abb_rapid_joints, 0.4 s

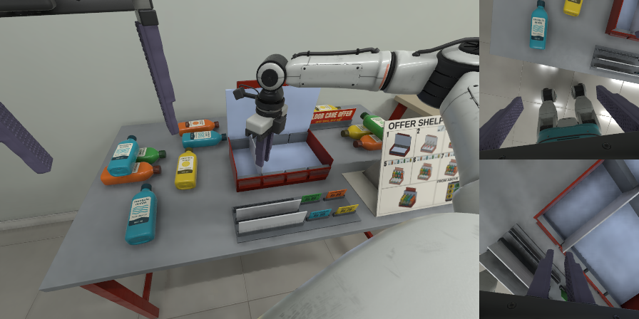R joints 106 57 -109 99 97 -83 18, 474 -315 149, 1 0 -100, 37 -93 1, 20. L joints 126 10 -85 82 125 -105 78, 373 0 412, 0 0 -100, 0 -100 0, 128. Torso joints 352. Base. Head -30 43. Camera 142 -41 546, 63 -37 -68, -50 -87 0
T_ROB_R: MoveAbsJ [106.0,57.0,-109.2,98.8,97.2,-82.7,18.2], vmax, fine, tool0;
T_ROB_R: g_MoveTo 19.9;
T_ROB_L: MoveAbsJ [126.5,10.2,-84.7,81.6,124.9,-105.2,78.0], vmax, fine, tool0;
T_ROB_L: g_MoveTo 128.0;
Set_torso [352.1];
Set_base [0.0,0.0,0.0];
Set_head [-30.0,43.1];

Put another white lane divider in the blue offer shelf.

T_ROB_R: MoveAbsJ [106.1,60.8,-107.9,108.7,96.0,-83.6,7.6], vmax, fine, tool0;
T_ROB_L: MoveAbsJ [126.4,10.2,-84.7,81.7,124.9,-105.2,78.1], vmax, fine, tool0;
Set_head [-30.1,43.1];
